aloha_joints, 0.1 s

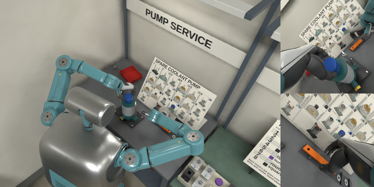R joints 121 52 -118 128 -129 75 -79, 509 -230 46, 0 0 -100, 96 -27 0, 42, tips 14 18 124, 24 75 125, 6 75 125. L joints 131 23 -95 115 80 -73 76, 478 3 203, 0 0 -100, -94 35 0, 49, tips 15 -14 124, 24 -77 125, 6 -78 125. Torso joints 200. Base. Camera -255 -453 1240, 58 30 -76, 48 -88 3
[2.290, 0.404, -1.665, 2.010, 1.394, -1.274, 1.331, 0.51, 0.015, -0.014, 0.124, 0.024, -0.077, 0.125, 0.006, -0.078, 0.125, 2.107, 0.906, -2.068, 2.239, -2.251, 1.317, -1.382, 0.44, 0.014, 0.018, 0.124, 0.024, 0.075, 0.125, 0.006, 0.075, 0.125, 0.200, 0.000, 0.000, 0.000]

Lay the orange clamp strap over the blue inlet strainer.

[2.282, 0.403, -1.670, 2.014, 1.384, -1.271, 1.338, 0.36, 0.016, -0.028, 0.122, 0.023, -0.070, 0.124, 0.006, -0.071, 0.123, 2.106, 0.907, -2.068, 2.239, -2.251, 1.317, -1.382, 0.43, 0.015, 0.018, 0.124, 0.024, 0.075, 0.125, 0.006, 0.074, 0.125, 0.200, 0.000, 0.000, 0.000]
